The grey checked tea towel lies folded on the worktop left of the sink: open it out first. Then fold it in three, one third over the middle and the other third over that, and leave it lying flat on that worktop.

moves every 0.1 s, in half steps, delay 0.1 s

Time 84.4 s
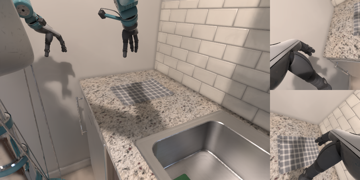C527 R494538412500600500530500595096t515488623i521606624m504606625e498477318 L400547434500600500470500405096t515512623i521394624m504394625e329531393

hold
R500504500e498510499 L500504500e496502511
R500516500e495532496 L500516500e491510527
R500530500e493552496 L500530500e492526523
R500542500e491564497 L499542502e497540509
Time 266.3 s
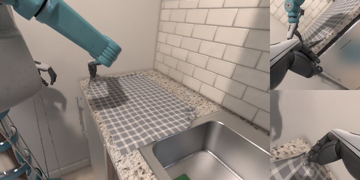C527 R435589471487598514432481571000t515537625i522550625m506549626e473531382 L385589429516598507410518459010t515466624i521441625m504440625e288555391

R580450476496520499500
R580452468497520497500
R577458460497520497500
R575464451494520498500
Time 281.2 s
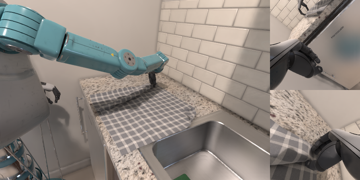C527 R532599466515599508479495598028t516524624i521566625m504566625e488544385 L385617429516598507410518459010t515466624i521441625m504440625e287583392

Rt500504500i500495500m500495500
Ri500495500m500495500
Rt499504500i500495500m500495500
Rt499504500i500495500m500495500
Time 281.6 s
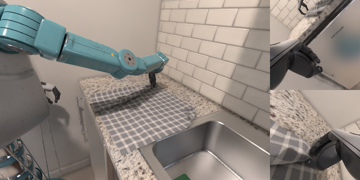C527 R532599466515599508479495598018t516527624i521560626m504560626e488544385 L385617429516598507410518459010t515466624i521441625m504440625e287583392

Rt500504500i500494500m500495500
Rt500504500i500494500m500494500
Rt500504501i500494500m500494500
Rt500504500i500494499m500494499
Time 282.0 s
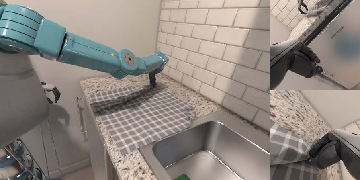C527 R532599466515599508479495598007t515532624i521554626m504554626e488544385 L385617429516598507410518459010t515466624i521441625m504440625e287583392

Rt500505500i500493498m500494499
Rt500507500
hold
Rt500505499i500499500m500499500
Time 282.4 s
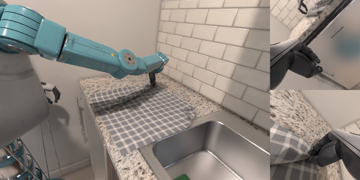C527 R532599466515599508479495598000t515534626i521549625m504549626e488544385 L385617429516598507410518459010t515466624i521441625m504440625e287583392

Rt501516495i499491497m500494498
Rt502527489i498483493m501490495
Rt504534484i497479489m501488493
hold
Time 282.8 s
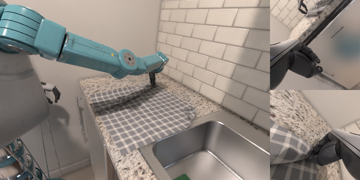C527 R532599466515599508479495598000t515535626i520548625m506548626e488544385 L385617429516598507410518459010t515466624i521441625m504440625e287583392

Ri498480490
hold
hold
hold
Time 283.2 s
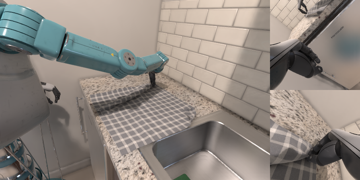C527 R532599466515599508479495598000t516535625i521548625m504547625e488544385 L385617429516598507410518459010t515466624i521441625m504440625e287583392

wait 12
R502486501
R503472499501502498500
R504460495
R503456491
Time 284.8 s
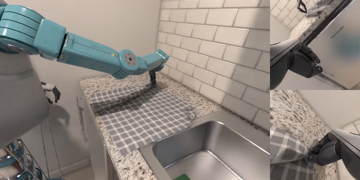C527 R532595465516598508480495598000t515537625i522548625m505542622e489544383 L385617429516598507410518459010t515466624i521441625m504440625e287583392

R506448489t505530486m500496498
R506442487
R506448489
R503460491
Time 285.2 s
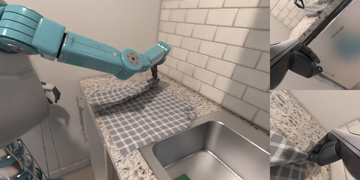C527 R533584463516598508480495598000t514539624i522548625m506542623e492542379 L385617429516598507410518459010t515466624i521441625m504440625e287583392

R501478496
hold
hold
R500500500
hold
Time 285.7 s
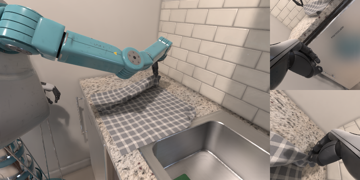C527 R534580462516598508480495598000t514539624i522548625m506542623e493541378 L385617429516598507410518459010t515466624i521441625m504440625e287583392

hold
R496488507502502501500
R493476515506502500500
R490470518509504499500
R490472516507504498500
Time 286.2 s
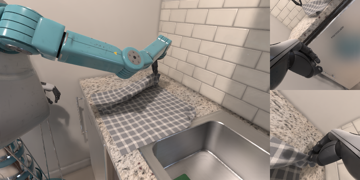C527 R533577464516598511481492598000t514539624i522548625m506542623e493541378 L385617429516598507410518459010t515466624i521441625m504440625e287583392

R495482509504502499500
hold
hold
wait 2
R495508509502500501500
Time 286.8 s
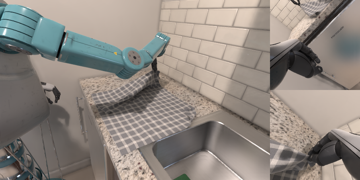C527 R532573466517598513483490598000t514539624i522548625m506542623e493541377 L385617429516598507410518459010t515466624i521441625m504440625e287583392

R490518518504500499500
R485528527507498498500
R482534530508498496500
R481540532510500495500
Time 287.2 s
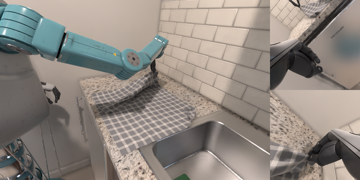C527 R530577469517597516482487598000t514539624i522548625m506542623e492543379 L385617429516598507410518459010t515466624i521441625m504440625e287583392

R483544530510500495500
R486548529510500495500
R487548527510500495500
R490550522509500497500
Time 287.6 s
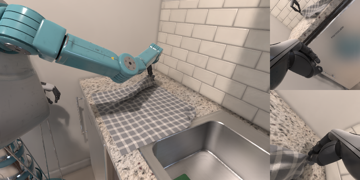C527 R526586476520595523481481596000t514539624i522548625m506542623e488547381 L385617429516598507410518459010t515466624i521441625m504440625e287583392

R492550518509500497500
R496542513507500498500
R497532508504500499500
R499516504503500499500
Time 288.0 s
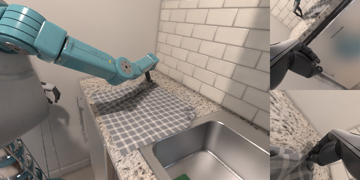C527 R525596480522593528481476595000t514539624i522548625m506542623e484551384 L385617429516598507410518459010t515466624i521441625m504440625e287583392

hold
hold
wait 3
Rt504524489i497486493m499499498
Rt502506497i499505501m499512502
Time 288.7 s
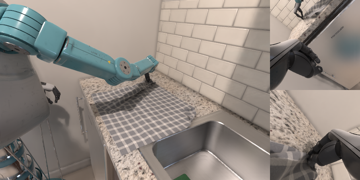C527 R525598481523593529481475595000t514539624i522548625m506542623e483552384 L385617429516598507410518459010t515466624i521441625m504440625e287583392

Rt500487500i500517501m500523503
Rt500482500i499522501m499527503
Rt500481501i499520499m499518501
Rt500491500i499510499m499510500
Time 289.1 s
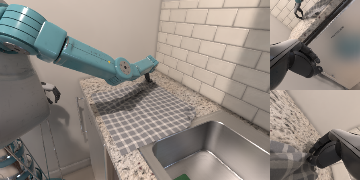C527 R525598481523593529481475595016t515531624i522562626m505562625e483552384 L385617429516598507410518459010t515466624i521441625m504440625e287583392

hold
hold
hold
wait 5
R500492500
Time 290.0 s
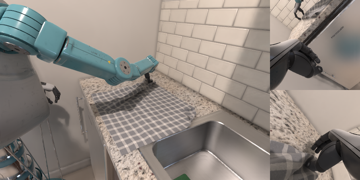C527 R525598481523593529481475595035t515522624i521572625m504572625e483552384 L385617429516598507410518459010t515466624i521441625m504440625e287583392

R501478503
R502466501
R503456497
R506460487499506504500
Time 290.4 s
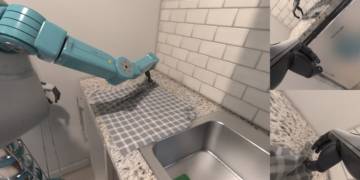C527 R525593481523593529481475595035t515522624i521572625m504572625e484551384 L385617429516598507410518459010t515466624i521441625m504440625e287583392

R515470475495514509500e521490475
R523484463491520514500e522490472
R530488455490524516500
R528492455489526515500
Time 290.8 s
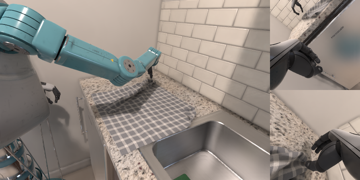C527 R528587475519596523493478597035t515522624i521572625m504572625e488549379 L385617429516598507410518459010t515466624i521441625m504440625e287583392

R524490460489524515500
R517494470492518512500
R513496479496512507500
R508500488497506503500
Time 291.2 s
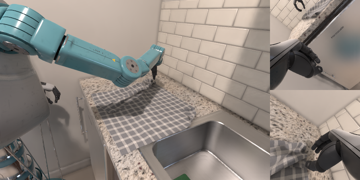C527 R533586467513598514510485598035t515522624i521572625m504572625e491548374 L385617429516598507410518459010t515466624i521441625m504440625e287583392

hold
hold
R500502500499504502500
R503504499499510504500
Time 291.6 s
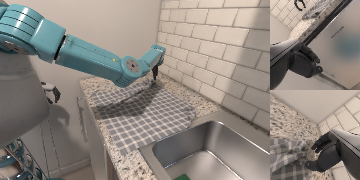C527 R534586465512598513512486598035t515522624i521572625m504572625e492548374 L385617429516598507410518459010t515466624i521441625m504440625e287583392

R503508497499518504500
R505512497498524506500
R506516496496530507500
R508518494495534509500
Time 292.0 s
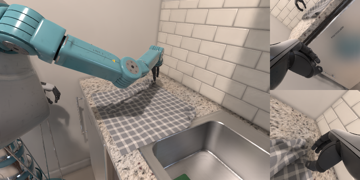C527 R534588465509599510527488596035t515522624i521572625m504572625e491548374 L385617429516598507410518459010t515466624i521441625m504440625e287583392

R508518494496536507500
R508518494496536507500
R506518494496536507500
R508518494495534509500
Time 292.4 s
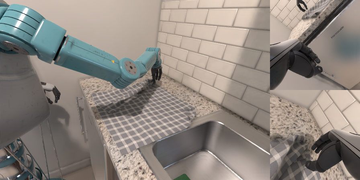C527 R536592463505600504551494586035t515522624i521572625m504572625e490550375 L385617429516598507410518459010t515466624i521441625m504440625e287583392

R508518496496532507500
R508516496496530507500
R503524499496524505500
R499528504499516502500
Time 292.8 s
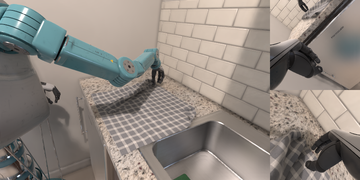C527 R537595462500600500570500571035t515522624i521572625m504572625e488550379 L385617429516598507410518459010t515466624i521441625m504440625e287583392

R494524511500508500500
R490516516
R488508517
R489504515
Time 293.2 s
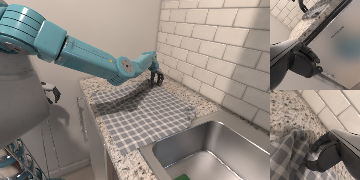C527 R536600464500600500574500568035t515522624i521572625m504572625e485550383 L385617429516598507410518459010t515466624i521441625m504440625e287583392

R495500509
R499498504
Rt500502500i500499500
Rt501507500i500496500m500498500
Rt500499500i500501500m500501500
